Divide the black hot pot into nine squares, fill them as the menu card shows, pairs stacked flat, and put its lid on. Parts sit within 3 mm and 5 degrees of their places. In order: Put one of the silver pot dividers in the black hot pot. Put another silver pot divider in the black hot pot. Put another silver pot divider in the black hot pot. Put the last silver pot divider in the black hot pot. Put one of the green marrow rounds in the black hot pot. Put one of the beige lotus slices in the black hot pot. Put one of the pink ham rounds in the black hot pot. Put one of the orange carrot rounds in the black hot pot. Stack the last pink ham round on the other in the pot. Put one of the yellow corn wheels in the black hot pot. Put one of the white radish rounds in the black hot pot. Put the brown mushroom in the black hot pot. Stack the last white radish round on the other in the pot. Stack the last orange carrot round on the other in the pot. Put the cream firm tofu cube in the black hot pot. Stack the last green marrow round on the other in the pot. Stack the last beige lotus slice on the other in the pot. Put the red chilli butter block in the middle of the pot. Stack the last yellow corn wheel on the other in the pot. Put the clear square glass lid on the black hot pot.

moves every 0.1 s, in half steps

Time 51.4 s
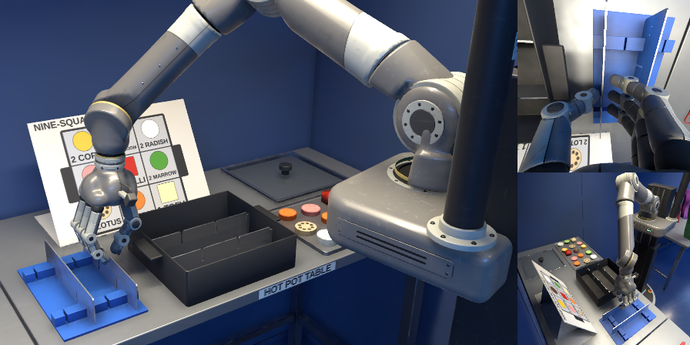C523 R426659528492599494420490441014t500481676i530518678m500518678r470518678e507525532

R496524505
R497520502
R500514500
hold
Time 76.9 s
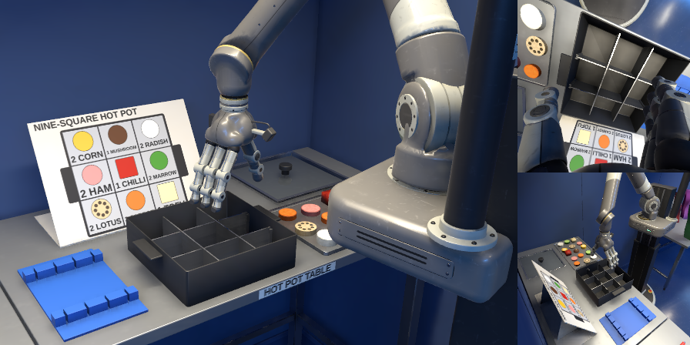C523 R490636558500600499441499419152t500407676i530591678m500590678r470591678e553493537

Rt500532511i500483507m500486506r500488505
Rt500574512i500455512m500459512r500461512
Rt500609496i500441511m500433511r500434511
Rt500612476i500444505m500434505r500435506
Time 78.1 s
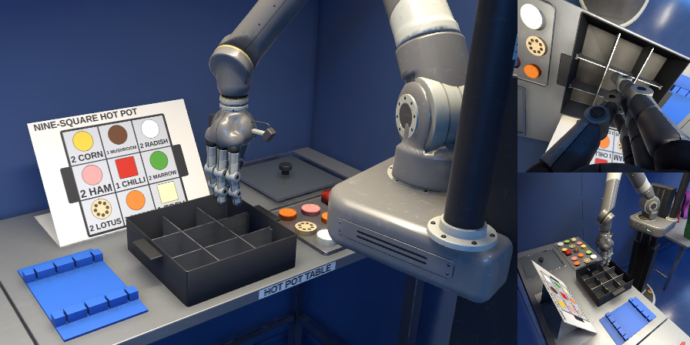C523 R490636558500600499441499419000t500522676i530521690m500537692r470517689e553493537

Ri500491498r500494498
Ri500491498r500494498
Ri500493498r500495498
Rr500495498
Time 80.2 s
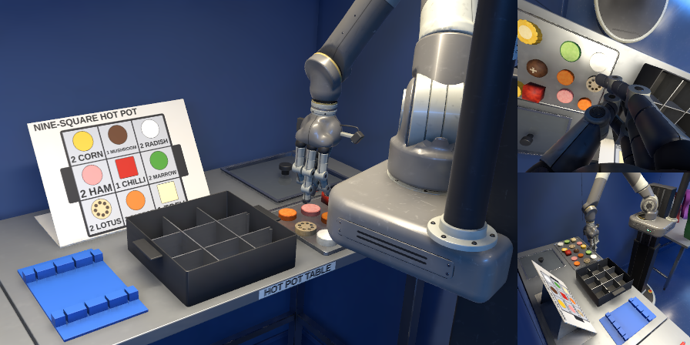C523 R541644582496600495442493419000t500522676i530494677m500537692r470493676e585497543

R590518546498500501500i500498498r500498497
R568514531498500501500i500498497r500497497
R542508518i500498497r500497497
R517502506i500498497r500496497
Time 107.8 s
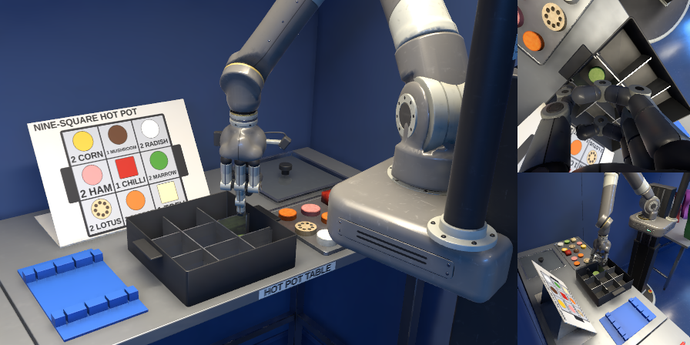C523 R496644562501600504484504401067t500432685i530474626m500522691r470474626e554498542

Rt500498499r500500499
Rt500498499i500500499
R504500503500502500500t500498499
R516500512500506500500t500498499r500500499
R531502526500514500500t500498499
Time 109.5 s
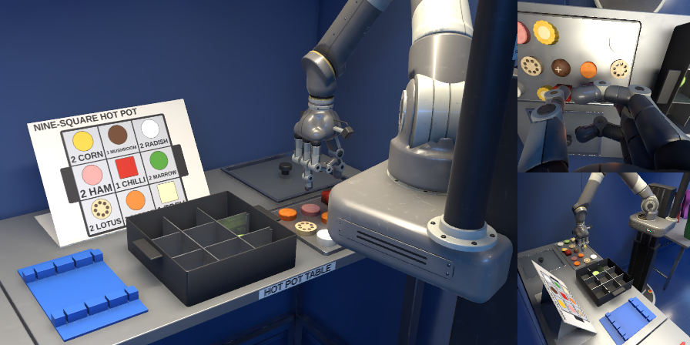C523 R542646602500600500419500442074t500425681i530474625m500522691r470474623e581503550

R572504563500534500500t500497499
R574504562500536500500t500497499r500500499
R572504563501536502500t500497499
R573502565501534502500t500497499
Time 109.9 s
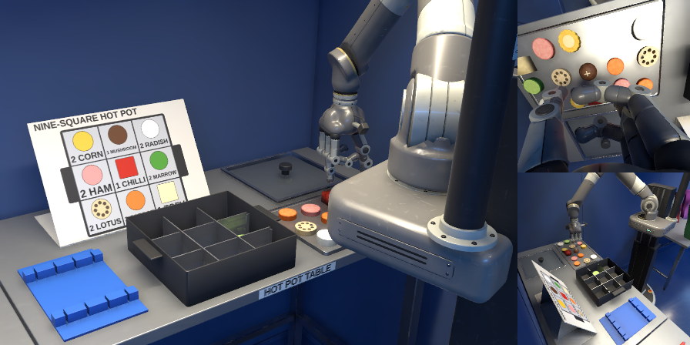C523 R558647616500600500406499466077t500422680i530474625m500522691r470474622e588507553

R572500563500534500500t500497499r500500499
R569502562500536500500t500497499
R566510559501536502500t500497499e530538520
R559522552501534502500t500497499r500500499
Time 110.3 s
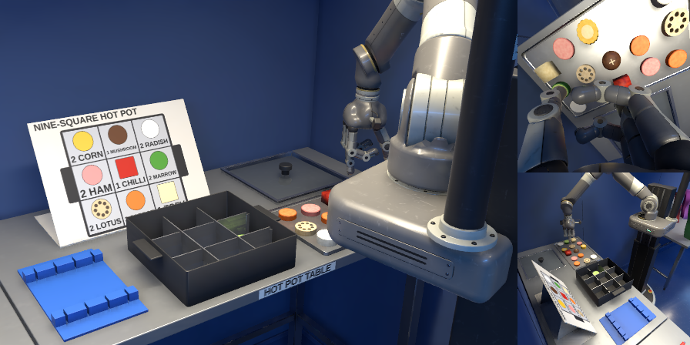C523 R573648629498600499400498493080t500419680i530474625m500522691r470474622e594515557

R546538541501534502500t500497499
R530546529502532499500t500497499
R515540514502524499500t500497499r500500499
R505528504503516501500t500497499
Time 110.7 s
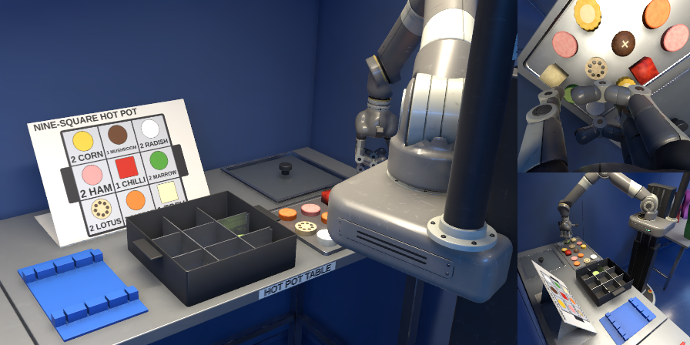C523 R581657636498600499401498516082t500417679i530474625m500522691r470474621e595524562

R502512499t500497499
Rt500497499
R500500500t500497499r500500499
Rt500497499
Rt500499499
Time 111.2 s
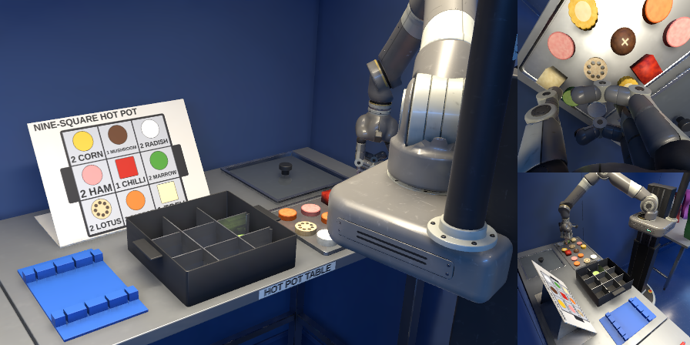C523 R581658636497600501402497519087t500412677i530474625m500522691r470475620e596524562

Rt500499499
Rt500502501
Rt500502501
hold
Rt500503501
Rt500503501
Rt500503501
Rt500503501
Rt500503501
hold
Rt500502501
Rt500502501
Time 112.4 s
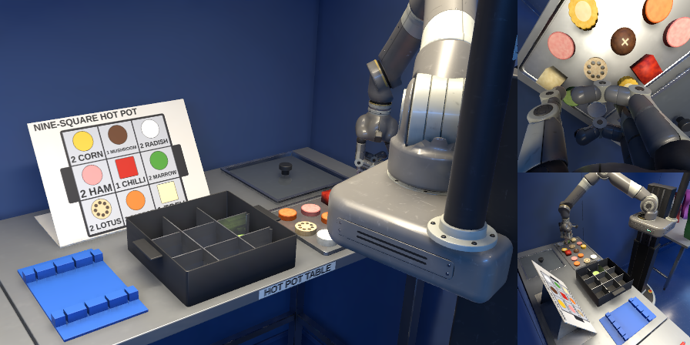C523 R581658636497600501402497519080t500419680i530474625m500522691r470475620e595524562

R498502497t500505502i500500499
R497510486t500505502
R496520477t500505502
R497532470t500505502i500500499
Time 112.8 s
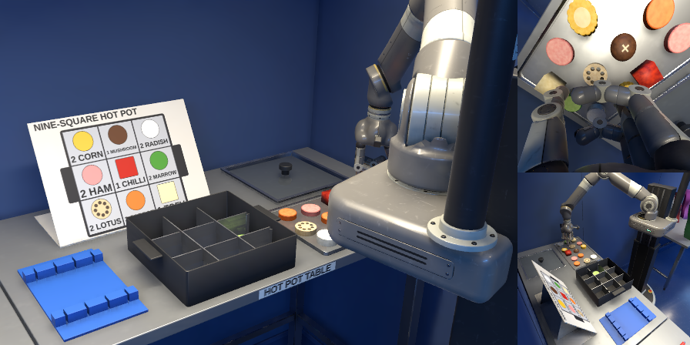C523 R581662632497600501402497519075t500424682i530474625m500522691r470475620e595524562

R497538467t500505502
R498534476t500506501i500500499
R498526488t500506501i500500499
R498522497t500505501
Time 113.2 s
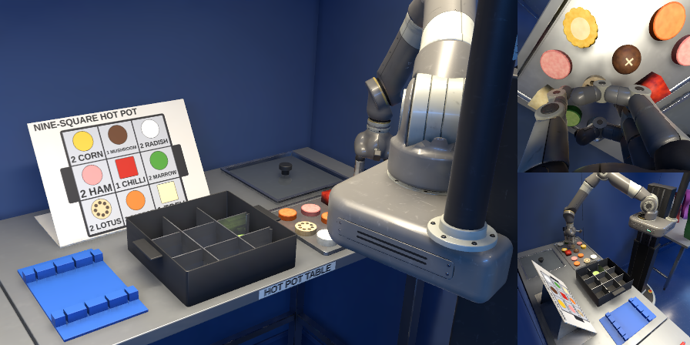C523 R580669628497600501402497519068t500430683i530474624m500522691r470475620e595526563

R499520498t500505501i500500499
R500510500t500505501
Rt500505501i500500499
Rt500505501
Rt500505501i500500499
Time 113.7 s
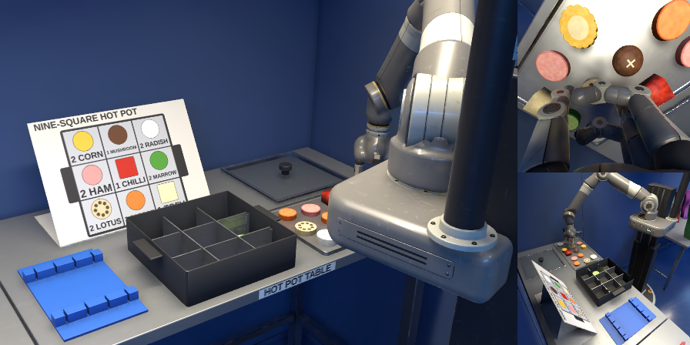C523 R580671628497600501402497519062t500437685i530474623m500522691r470475620e595527564

hold
Rt500503501
R501500502t500503501i500500499
Rt500503501
Rt500504501
Ri500500499
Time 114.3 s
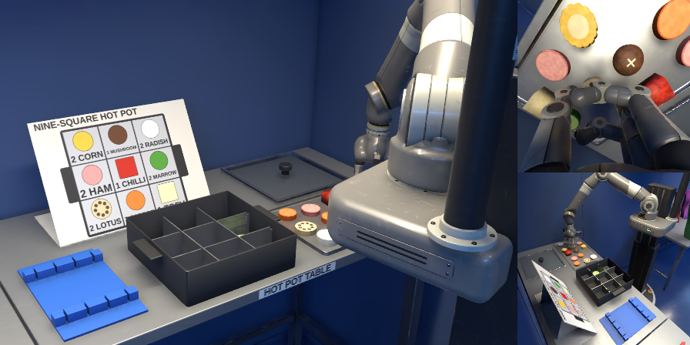C523 R580671628497600501402497519057t500442686i530474622m500522691r470475620e595528564

Rt500504501
hold
Rt500504500
Rt500504500i500500499
hold
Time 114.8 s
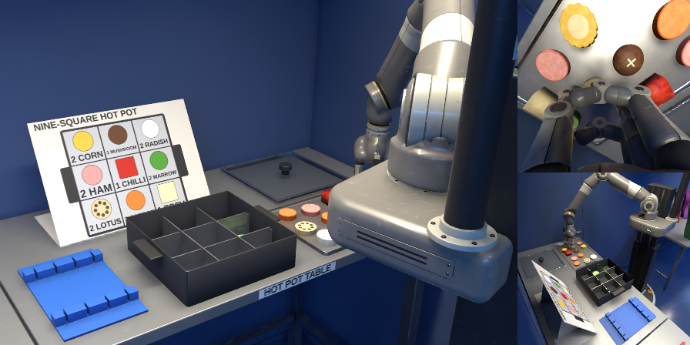C523 R580671628497600501402497519052t500447686i530474620m500522691r470475620e595528564

Rt500503500
Rt500503500
Rt500503500
Ri500500499
hold
Rm500498500
hold
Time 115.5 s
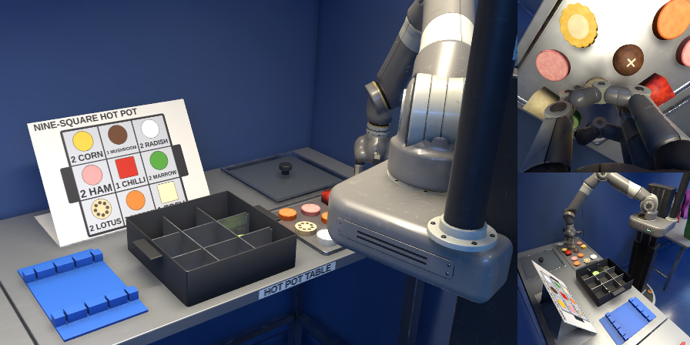C523 R580671628497600501402497519051t500450686i530474620m500524691r470475620e595528564

hold
R500482500
R498460501500502500500
R499436503499508498500
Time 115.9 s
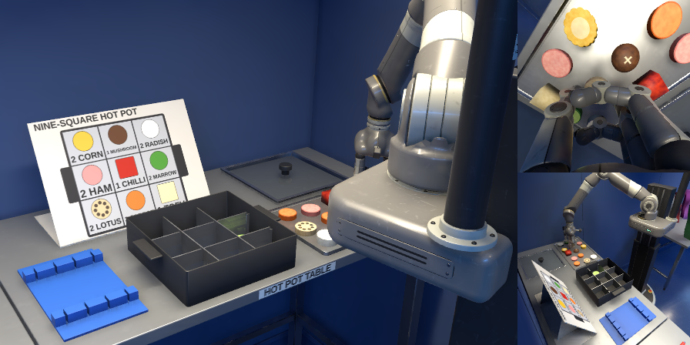C523 R580667629497600501402497519050t500450686i530474620m500523691r470475620e595525562

R499420498499516498500
R485410490500524500500
R469414474499532498500
R448440453499534498500
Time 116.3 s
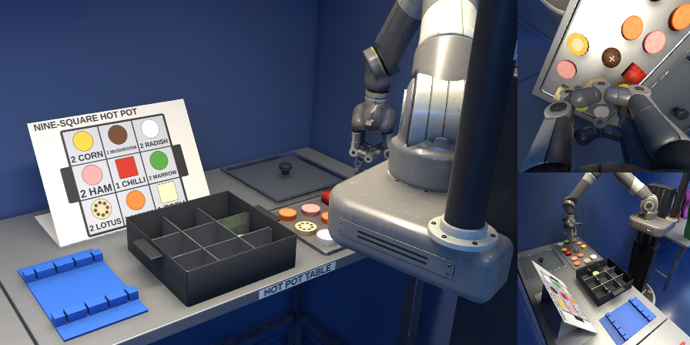C523 R576646625499600502408498540050t500450686i530474620m500523691r470475620e591511555

R430472436497530499500
R424492426497528499500
R423498424499528498500
R423498424499528498500e451468475
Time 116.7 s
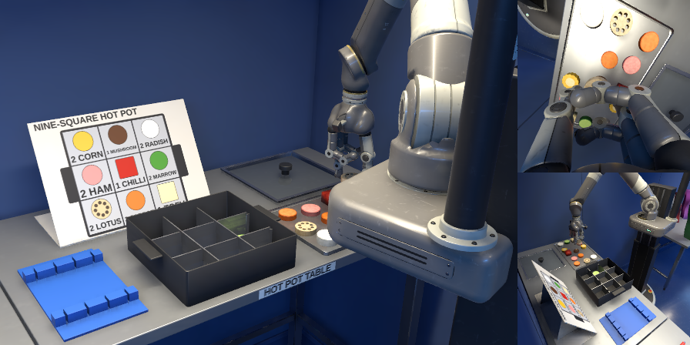C523 R559645609500600501419499559050t500450686i530474620m500523691r470475620e579501548

R423498424497526499500e453472474
R424498426497526499500
R422498427497526499500
R422498427498526501500
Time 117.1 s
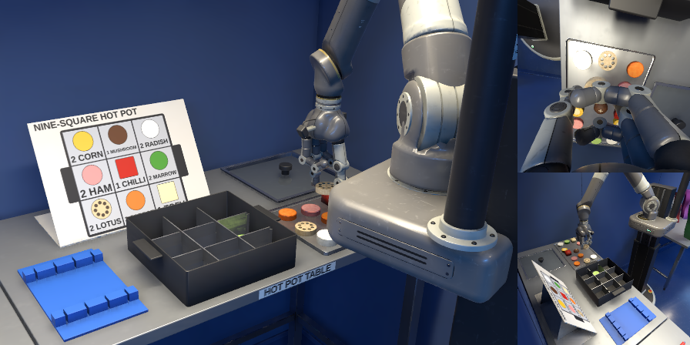C523 R542644592500600500433500574050t500450686i530474620m500523691r470475620e568495542

R427500427497528499500
R427500427497528499500
R424500426500526500500
R425500423499526498500
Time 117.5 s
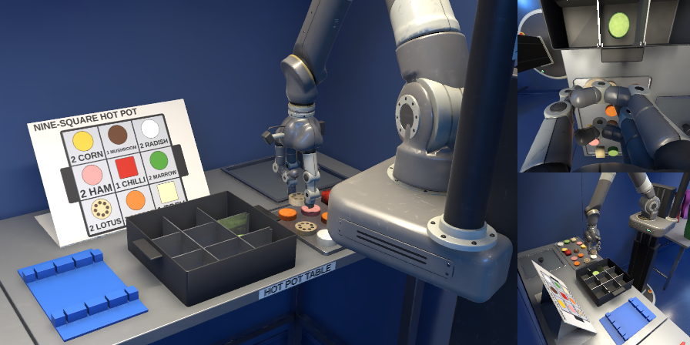C523 R525644576501600499450501586050t500450686i530474620m500523691r470475620e555491535

R427498424497526499500
R426500425498526501500
R424502426498526501500
R424500426497526499500
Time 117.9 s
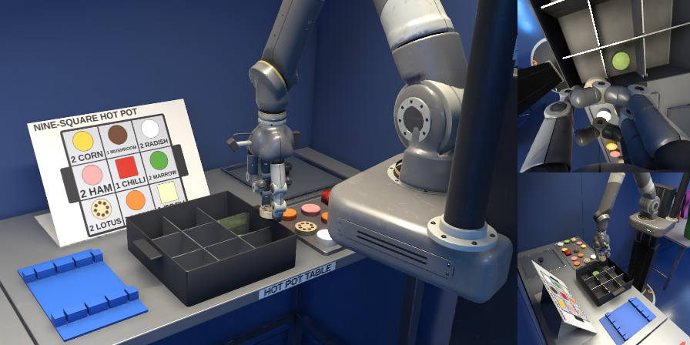C523 R508644559501600498469502595050t500450686i530474620m500523691r470475620e543490526

R422496427497528499500
R424496426498528501500
R426498425500526500500
R426500425500526500500
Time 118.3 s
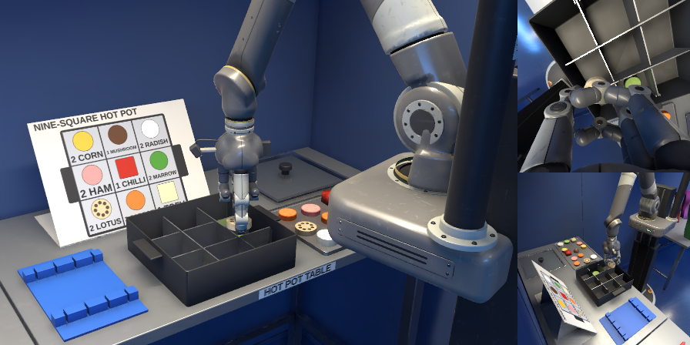C523 R492644543501600497489503599050t500450686i530474620m500523691r470475620e532489517

R423500429498526501500t500502500e462506464
R425500428498526501500e463508466
R430504429498526501500
R450516448498522501500t500502500
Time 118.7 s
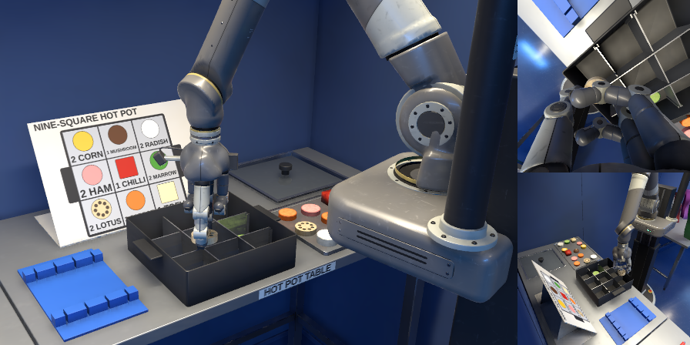C523 R476645527500600496509504600049t500450686i530474620m500523691r470475620e523491508

R473526472498516501500
R490518494
hold
hold
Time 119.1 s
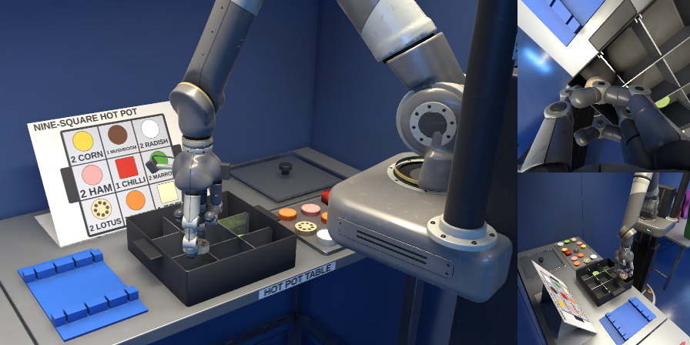C523 R473648526500600496514504599049t500451686i530474620m500523691r470475620e519493507

R502498499500500500500
hold
hold
R500500500
R500502500
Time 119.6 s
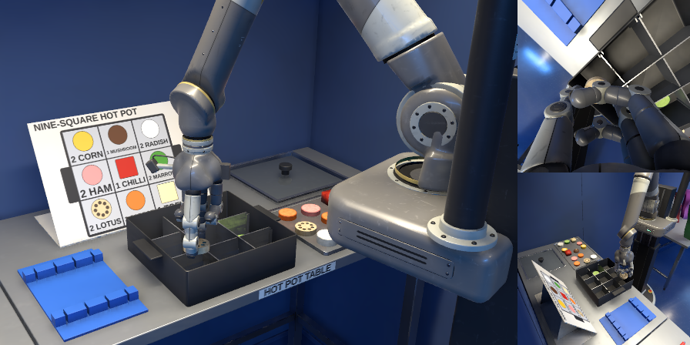C523 R473648525500600496514504599049t500451686i530474620m500523691r470475620e519493507

R498516501
R497532499
R497548499
R498556501
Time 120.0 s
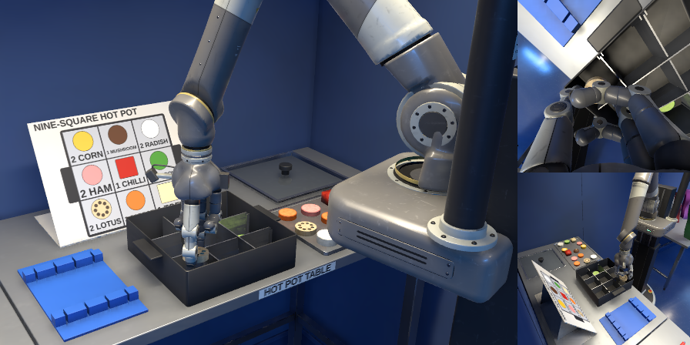C523 R473654525500600496514504599049t500451686i530474620m500523691r470475620e515498509

R500560500
R499558498
R501546497
R500532500
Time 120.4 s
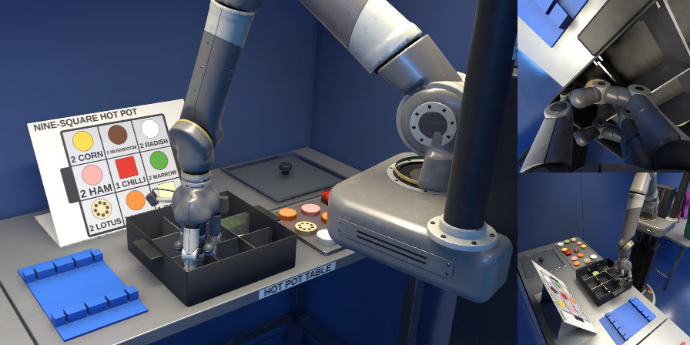C523 R473667525500600496514504599049t500451686i530474620m500523691r470475620e508506513

R501522502
R502516499
R502510499
hold
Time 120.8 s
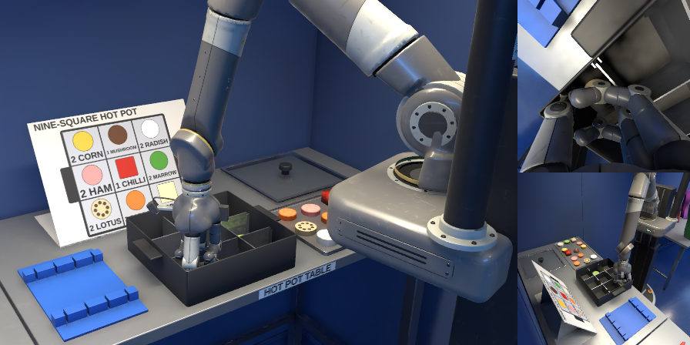C523 R473671525500600496514504599049t500451686i530474620m500523691r470475620e506509514

hold
R499500498
hold
hold
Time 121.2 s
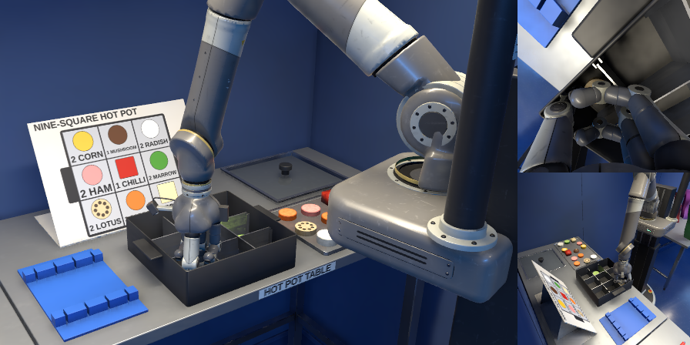C523 R473670525500600496514504599049t500451686i530474620m500523691r470475620e506509513

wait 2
Rt500497500m500501500
Rm500501500
Rt500497500m500499500
Rt500497500m500499500
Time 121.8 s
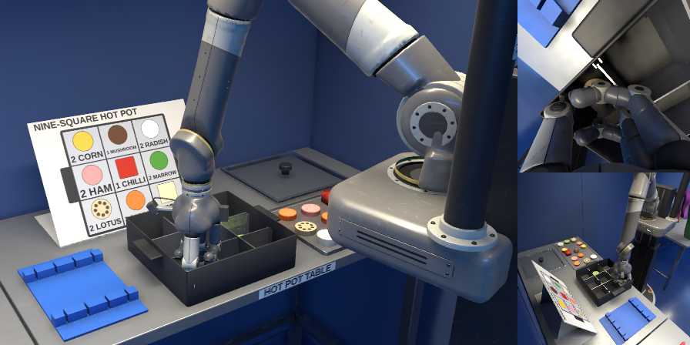C523 R473670525500600496514504599051t500449686i530474620m500523691r470475620e506509514

Rt500497500
Rt500497500
Rt500497500
Rt500497499
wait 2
R501488497t500497500
R502472499
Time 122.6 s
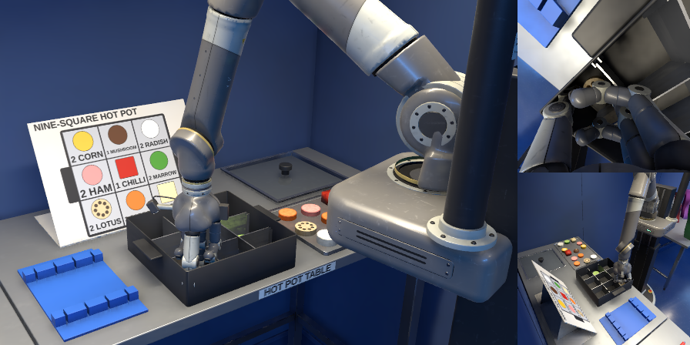C523 R473669525500600496514504599052t500447686i530474620m500522691r470475620e506508513

R500448500
R501428502
R504410503
R510404510500502500500t500497500
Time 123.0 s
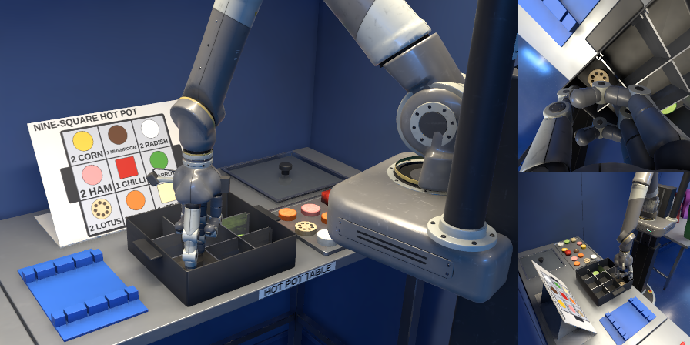C523 R473652526499600496514504599054t500445686i530474620m500522691r470475620e515498509

R531434538
R552472567t500497500
R561494585499502498500t500497500m500501500
R565500587501502497500t500497500
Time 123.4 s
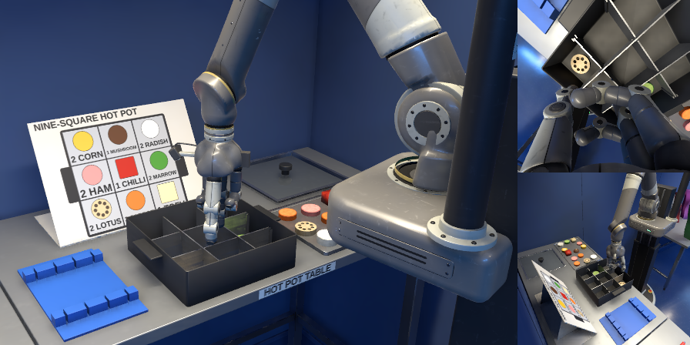C523 R485646541499600496516504599057t500442686i530474620m500522691r470475620e525491512

R568502584t500497500e536500548
R569502583502500499500t500497500
R570502587t500497500
R569502585502502499500t500497499
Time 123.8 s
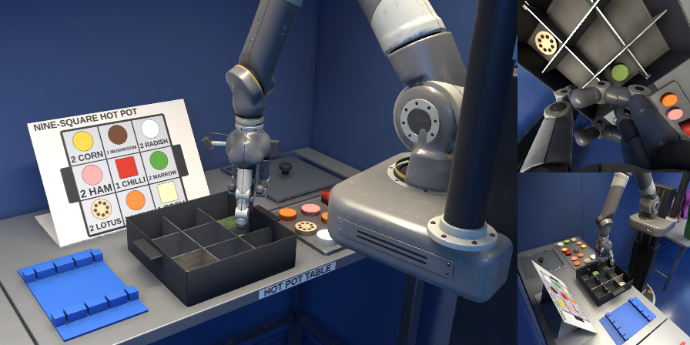C523 R500646559500600497516503599059t500438686i530474620m500520691r470475620e533492523

R568502584
R569504585503502501500t500498499
R570504584t500497499
R569502585t500497499
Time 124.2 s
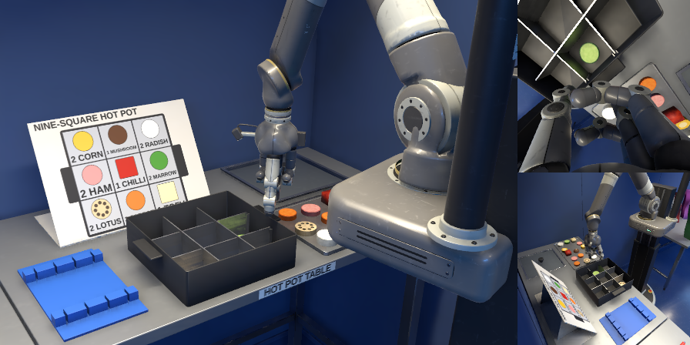C523 R515647578499600498517502599061t500436685i530474620m500520691r470475620e542494532

R568500584503500498500t500497499
R566500585503502498500t500497499
R563500584t500497499
R565500583502502499500t500497499
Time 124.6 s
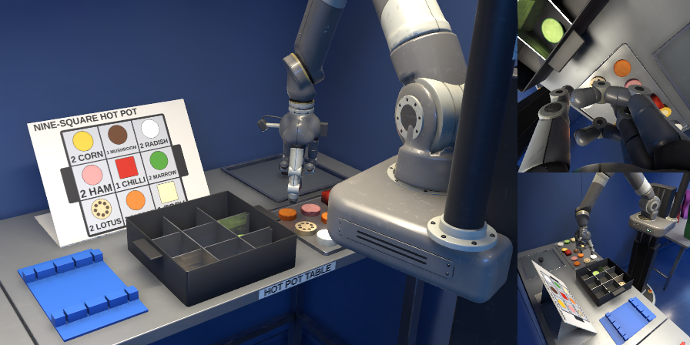C523 R530647596500600499518501598064t500432684i530474620m500520691r470475620e549498541

R567502582t500497499
R565508578503500501500t500497499
R563524575504502500500t500497499e536536544
R555542565t500497499
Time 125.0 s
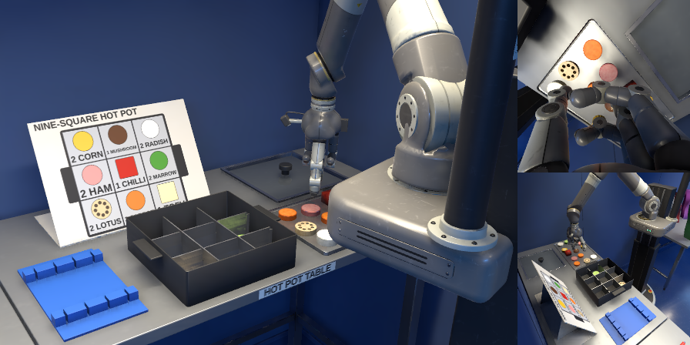C523 R544651613501600501519499598068t500429683i530474620m500520691r470475620e557504550

R535550542t500497499
R515544519t500497499
R502524503t500497499
R500508500t500497499
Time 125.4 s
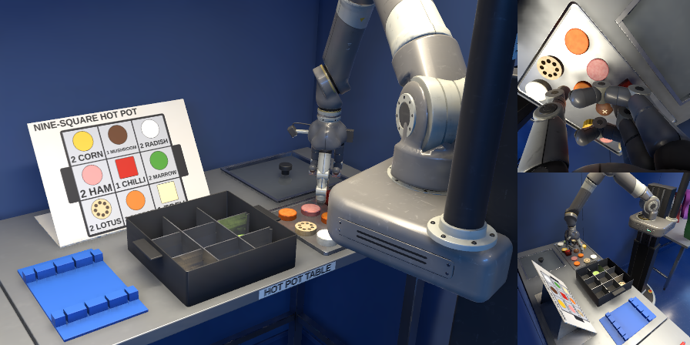C523 R547658618501600501519499598071t500426682i530474620m500520691r470475620e559512556

Rt500497499
Rt500497499
Rt500499500
Rt500499500
Rt500499500
Rt500502501
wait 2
Rt500503501
